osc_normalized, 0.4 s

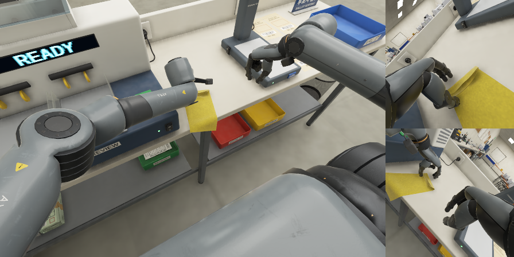R 468 -467 917, -1 0 -100, 97 26 -1, 4, tips 17 32 124, 25 61 125, 6 44 75, -13 40 67. L 610 -278 819, 6 -5 -100, -88 48 -7, 54, tips 17 -10 123, 27 -80 125, 6 -80 125, -13 -40 66. Head -28 56. Camera 112 -34 1364, 50 -26 -83, -47 -88 0

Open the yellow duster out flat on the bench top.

[0.000, 0.000, 0.000, 0.000, 0.000, 0.000, 0.92, 0.000, 0.000, 0.000, 0.000, 0.000, 0.000, 0.000, 0.000, 0.000, 0.000, 0.000, 0.000, 0.000, 0.006, 0.116, 0.004, 0.009, 0.000, 0.30, -0.001, -0.071, 0.001, -0.006, 0.049, -0.003, 0.000, 0.040, 0.000, 0.000, 0.000, 0.000, 0.000, 0.000]
